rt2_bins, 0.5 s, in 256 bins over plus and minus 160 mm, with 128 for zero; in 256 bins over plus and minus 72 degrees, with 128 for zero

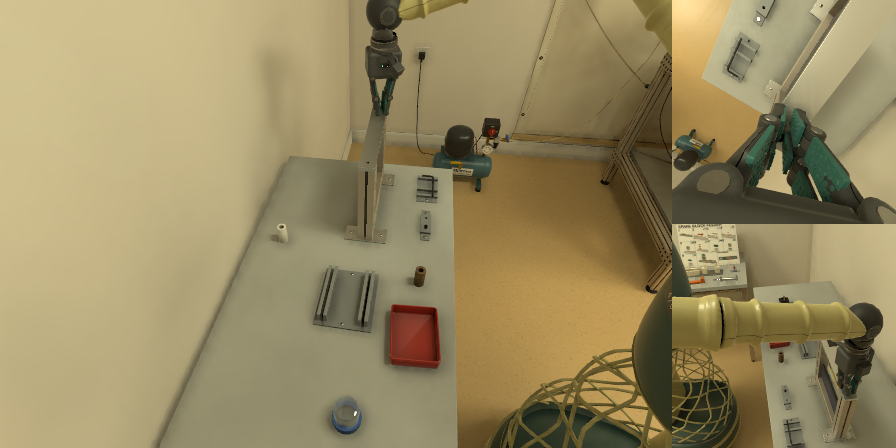R 792 -436 259, 0 0 -100, 90 44 0, 9. Base. Camera 530 510 799, 28 -65 -71, -93 -36 -3

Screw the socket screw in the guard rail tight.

0 129 128 128 128 128 114 255 128 128 128
